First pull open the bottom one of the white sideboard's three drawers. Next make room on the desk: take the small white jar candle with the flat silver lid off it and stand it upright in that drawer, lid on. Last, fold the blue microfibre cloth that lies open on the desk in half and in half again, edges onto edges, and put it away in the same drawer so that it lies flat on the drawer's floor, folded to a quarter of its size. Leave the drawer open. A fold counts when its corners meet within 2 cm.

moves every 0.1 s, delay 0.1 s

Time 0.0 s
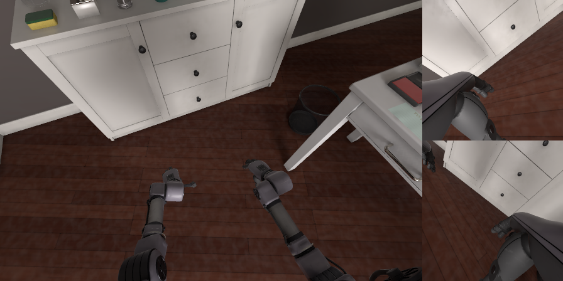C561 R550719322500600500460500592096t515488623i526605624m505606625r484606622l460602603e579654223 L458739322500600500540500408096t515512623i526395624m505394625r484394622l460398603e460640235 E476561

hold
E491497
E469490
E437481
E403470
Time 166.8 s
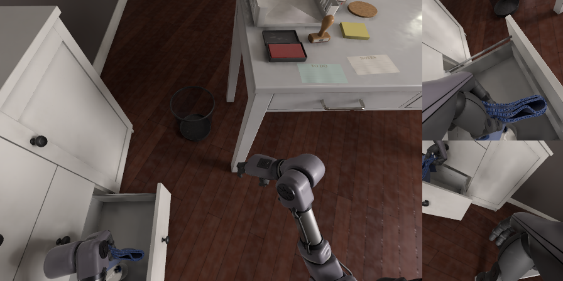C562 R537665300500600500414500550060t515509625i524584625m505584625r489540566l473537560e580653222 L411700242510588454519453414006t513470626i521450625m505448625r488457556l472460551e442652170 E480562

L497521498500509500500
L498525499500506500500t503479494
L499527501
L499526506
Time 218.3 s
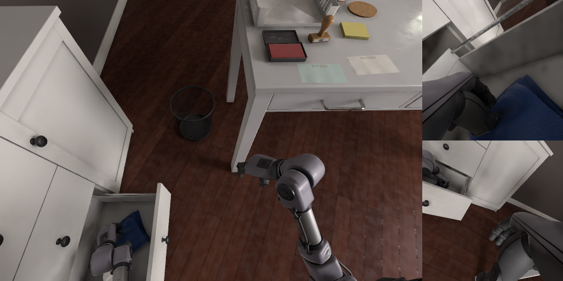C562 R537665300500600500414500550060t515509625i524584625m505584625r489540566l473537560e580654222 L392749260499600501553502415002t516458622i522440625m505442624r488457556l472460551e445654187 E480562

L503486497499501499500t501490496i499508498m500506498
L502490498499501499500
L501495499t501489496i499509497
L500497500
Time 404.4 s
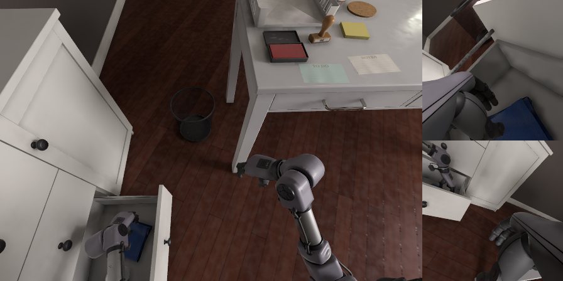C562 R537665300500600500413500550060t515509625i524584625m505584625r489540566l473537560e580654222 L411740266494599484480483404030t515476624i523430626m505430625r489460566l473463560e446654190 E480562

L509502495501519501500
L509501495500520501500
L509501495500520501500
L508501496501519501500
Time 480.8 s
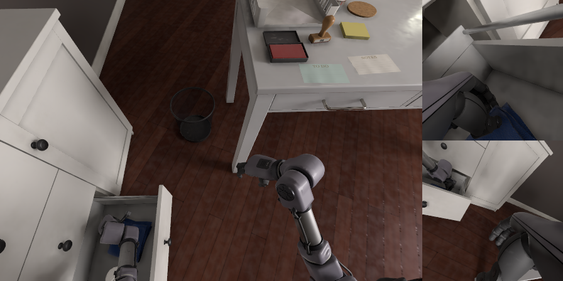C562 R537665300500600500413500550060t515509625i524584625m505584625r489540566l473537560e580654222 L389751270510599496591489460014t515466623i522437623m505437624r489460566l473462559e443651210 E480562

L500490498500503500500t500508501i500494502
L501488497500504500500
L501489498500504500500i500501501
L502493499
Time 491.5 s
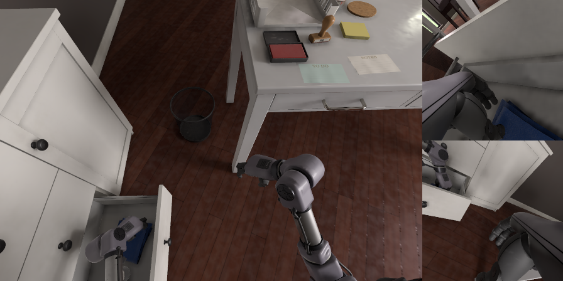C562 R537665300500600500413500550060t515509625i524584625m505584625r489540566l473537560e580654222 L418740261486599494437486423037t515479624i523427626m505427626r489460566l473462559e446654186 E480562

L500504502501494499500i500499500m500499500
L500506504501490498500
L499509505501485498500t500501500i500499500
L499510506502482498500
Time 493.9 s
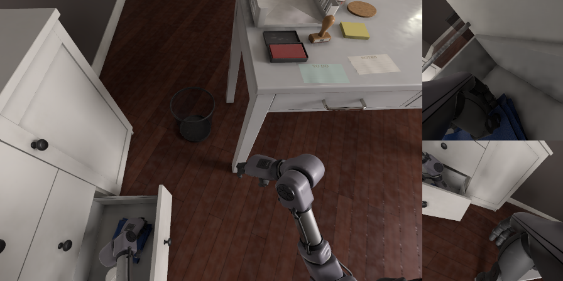C562 R537665300500600500413500550060t515509625i524584625m505584625r489540566l473537560e580654222 L418753263496600492480491402004t516459621i522440624m505440623r489459563l473462557e448655191 E480562

L500500497501500500500r500500497l500500498
L500500497t500495499i500505499m500503500r500500497l500500498
L499499497501500500500t500494498i500506499m500503499l500499498
L499499498502500500500m500504499r500499497l500499498
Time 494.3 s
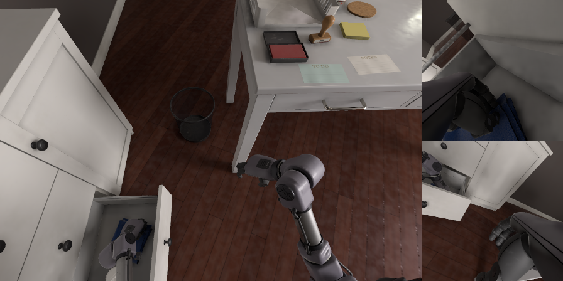C562 R537665300500600500413500550060t515509625i524584625m505584625r489540566l473537560e580654222 L418753262496600493480492402001t516458621i522440624m505442623r489459560l473462554e448655189 E480562

L499499498t501493498i499507499l500499498
L499499498501500500500i499506498m500504499l500499498
L500500498501500499500t501492498i499507498r500499499
L500500499t501491497m500505498l500499499
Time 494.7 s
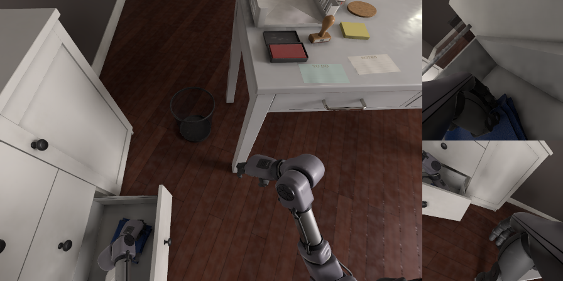C562 R537665300500600500413500550060t515509625i524584625m505584625r489540566l473537560e580654222 L417753262496600495480494402000t516458621i521442625m505443623r488458557l473461552e448655188 E480562

L500499499501500500500r500499499
L500497499502500500500i499508497
L501495499503500499500
L500493499504500499500
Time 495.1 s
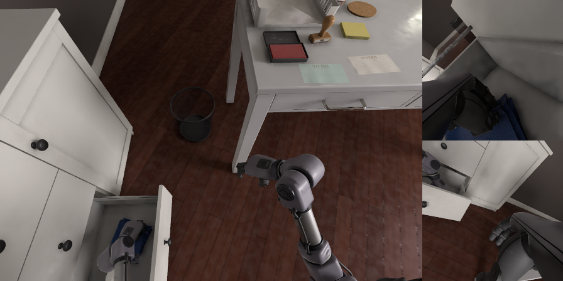C562 R537665300500600500413500550060t515509625i524584625m505584625r489540566l473537560e580654222 L417752261497600497480496402000t516458622i521442625m505444624r488457556l472460551e448655186 E480562

L500491498505500499500
L500492497506501499500
L501493496506501499500
L501495495505501499500
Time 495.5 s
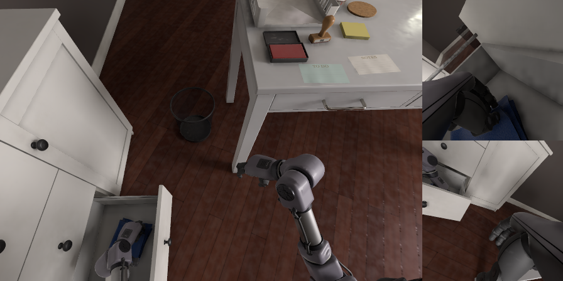C562 R537665300500600500413500550060t515509625i524584625m505584625r489540566l473537560e580654222 L418749261498600504479503402000t516457622i521442625m505444624r488457556l472460551e447654181 E480562

L501496495505501499500
L501498496504501499500
L501499497
L500500499501500499500
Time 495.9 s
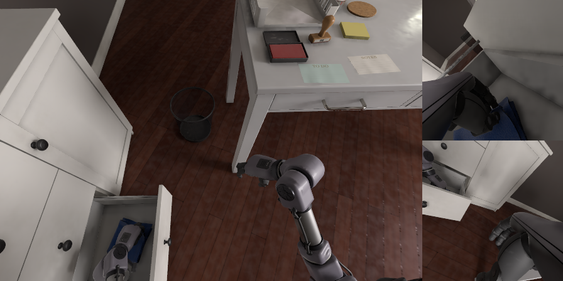C562 R537665300500600500413500550060t515509625i524584625m505584625r489540566l473537560e580654222 L418747259499599510478510403000t516457622i521442625m505444624r488457556l472460551e446653177 E480562

L500500500
hold
hold
L500501500t501488495i499510497m500506497
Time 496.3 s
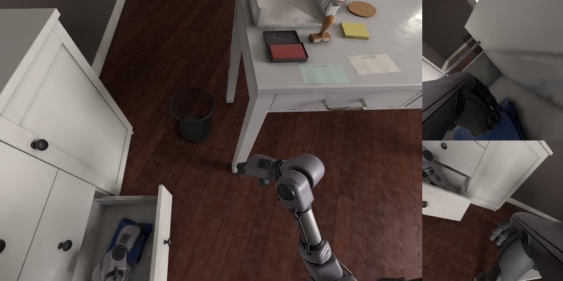C562 R537665300500600500413500550060t515509625i524584625m505584625r489540566l473537560e580654222 L418747259500599511478511403000t516457622i521442625m505444624r488457556l472460551e445653176 E480562

L500503501499500500500t502479490i499514495m500511495
L500505502497499501500t503477489i499515494
L499507504497499501500t502479490
L499508504497499501500t502484493i499512495m500508496
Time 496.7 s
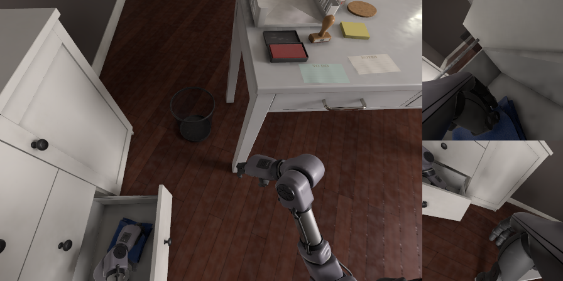C562 R537665300500600500413500550060t515509625i524584625m505584625r489540566l473537560e580654222 L418749259499600509479508403000t516457622i521442625m505445624r488457556l472460551e446654178 E480562

L499508504t501486494i499511496m500507497
L499505503501500500500t501492497i499508497m500504498r500501502l500501502
L499503503504500499500t500501500i500503499m500499500r500501505l501502505
L499501503506500499500t499511502i500496500m500493501r500502509l500501506
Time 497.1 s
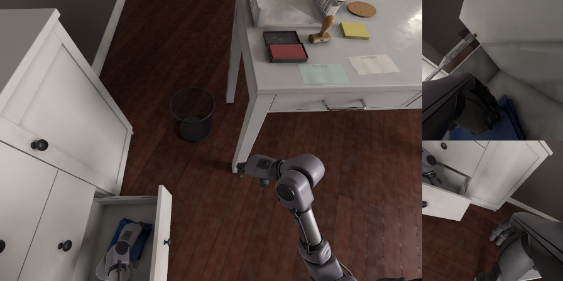C562 R537665300500600500413500550060t515509625i524584625m505584625r489540566l473537560e580654222 L418752261499600508479508403000t516457622i521442625m505445624r488458557l472461552e446654182 E480562

L500501503506500499500t499509502i500499500m500496501r500502508l500501505
L500501504505500499500t499512502i500495500m500494501r500501505l500501504
L500500505t500505501i500498500m500498501
L501500505500500500500t500505500i500495500m500495500
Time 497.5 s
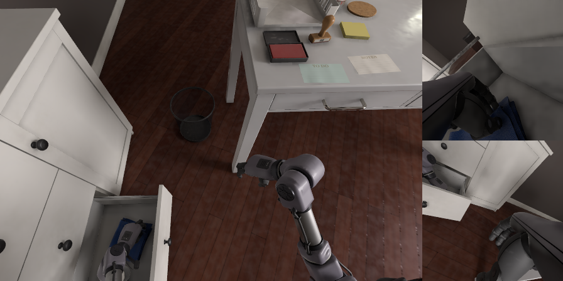C562 R537665300500600500413500550060t515509625i524584625m505584625r489540566l473537560e580654222 L418752262500599515479515403012t515467624i522439625m505439625r489460565l473462558e443654182 E480562

L502500504497500500500t500501500i500498500m500499500
L502501504496500500500t500503500i500496500m500496500
L501501505496500501500t500501500i500498500m500498500
L500500505496500501500t500504500i500495500m500495500
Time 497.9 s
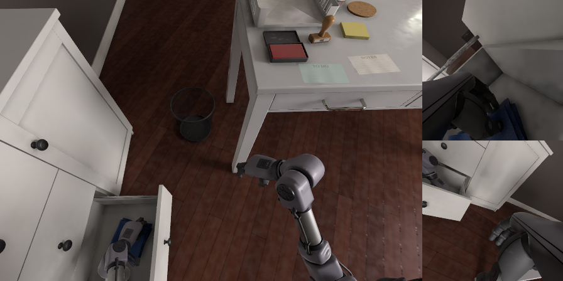C562 R537665300500600500413500550060t515509625i524584625m505584625r489540566l473537560e580654222 L418752264500599512479512403022t515472624i522435625m505435625r489460566l473463559e444654184 E480562

L501500505495500501500t500501500i500499500m500499500
L501501504495500501500t500504500i500496500m500496500
L501501504496499501500t500507500i501494500m500494500
L500500503497499501500t500510500i501491500m500490500
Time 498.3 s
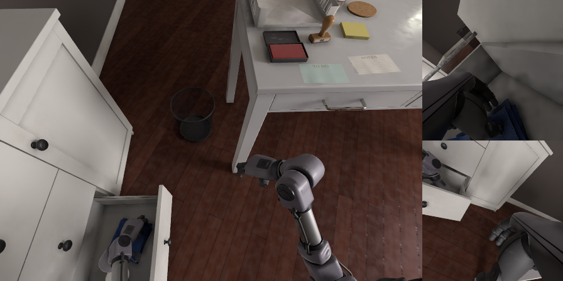C562 R537665300500600500413500550060t515509625i524584625m505584625r489540566l473537560e580654222 L418752266499600506479506402027t515474624i522432625m505432625r489460566l473463559e446654188 E480562

L501500502498500501500i501493500
hold
hold
hold
hold
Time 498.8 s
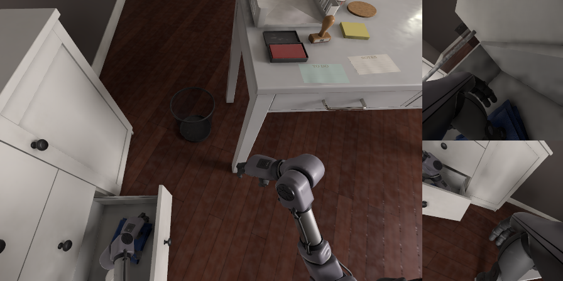C562 R537665300500600500413500550060t515509625i524584625m505584625r489540566l473537560e580654222 L419752266498600503480503402046t515484624i523422625m505422625r489460566l473463559e447654189 E480562

L500501500498500500500
L501501501496501501500
L502502501494501502500
L502503501491502502500
L503504502489502502500
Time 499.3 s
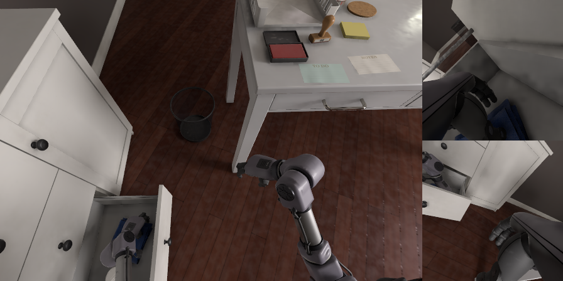C562 R537665300500600500413500550060t515509625i524584625m505584625r489540566l473537560e580654222 L419753266497600498479498402046t515484624i523422625m505422625r489460566l473463559e448655191 E480562

L503503502489502503500t500498500i500501500m500502500
L503503501491502503500t500496500
L502502500492501502500t501491499i500503500m500503499r500500498l500500499
L501502499494501501500t500498500m500502500r500500501l500499500
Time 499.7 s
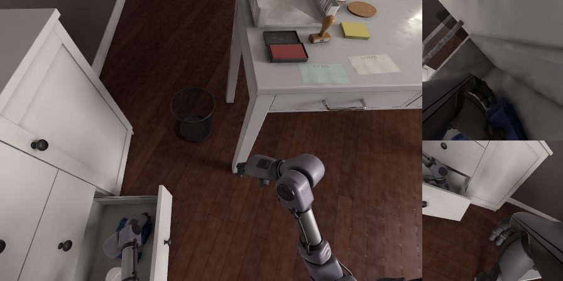C562 R537665300500600500413500550060t515509625i524584625m505584625r489540566l473537560e580654222 L419754266493599486477484404045t515483624i523423625m505423625r489460566l473463559e450654197 E480562

L500501498t500497500m500502500r500500501
Lt500492499i500505500m500505500r500500499l500500499
L499500497t501485497i499508499m500508498r500500497l500500497
L499499497501500500500t501484497i499509499m500509498
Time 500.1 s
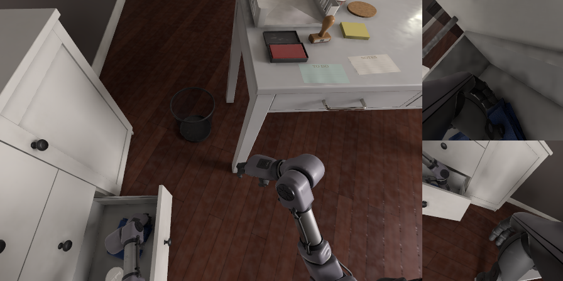C562 R537665300500600500413500550060t515509625i524584625m505584625r489540566l473537560e580654222 L420755266492597479476478406035t515476624i523426625m505427625r489460566l473462559e451654199 E480562

L499499497503500499500t501487497i499507498m500508498r500500497l500500498
L500499498504500499500t501492498i500506499m500506499r500500497l500500498
L499499497504500499500t501494498i500505499m500505499l500500498
L499498497503500499500r500500497l500500498
